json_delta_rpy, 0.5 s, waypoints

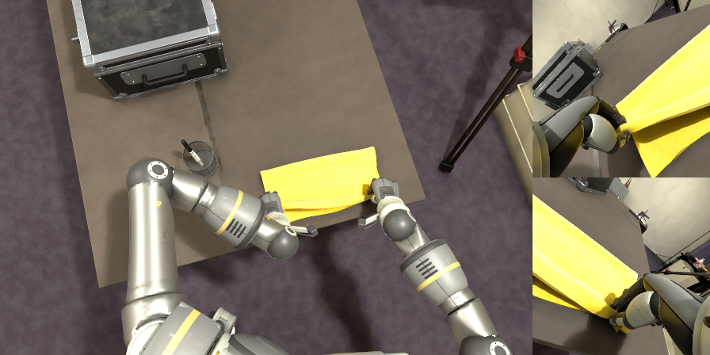R 763 -26 19, 3 2 -100, 85 52 4, 2, tips 12 28 106, 22 41 105, 6 44 107, -8 34 55, -18 33 50. L 594 187 49, 3 3 -100, -70 -71 -4, 1, tips 14 -36 102, 19 -50 105, 5 -49 104, -8 -36 47, -18 -35 43. Camera 451 115 1181, 17 11 -98, 50 -87 -1

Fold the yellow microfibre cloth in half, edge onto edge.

{"right": {"position": {"x": 11.4, "y": 4.2, "z": 14.0}, "rotation": {"roll": -0.1, "pitch": 0.1, "yaw": 2.5}, "grip": 0.00, "thumb": {"thumb_x": 3.0, "thumb_y": 30.6, "thumb_z": -12.1}, "index": {"index_x": -6.2, "index_y": -13.0, "index_z": -6.0}, "middle": {"middle_x": -1.3, "middle_y": -14.0, "middle_z": -8.3}, "ring": {"ring_x": 0.0, "ring_y": 0.0, "ring_z": -4.5}, "little": {"little_x": 1.0, "little_y": 1.0, "little_z": -3.2}}, "left": {"position": {"x": 1.1, "y": -0.3, "z": 0.3}, "grip": 0.00, "thumb": {"thumb_x": 0.4, "thumb_y": -12.4, "thumb_z": -5.3}, "index": {"index_x": -0.9, "index_y": 8.3, "index_z": -3.4}, "middle": {"middle_x": 0.0, "middle_y": 7.7, "middle_z": -3.7}, "ring": {"ring_x": 0.5, "ring_y": 1.3, "ring_z": 1.0}, "little": {"little_x": 0.6, "little_y": 0.7, "little_z": -0.3}}}
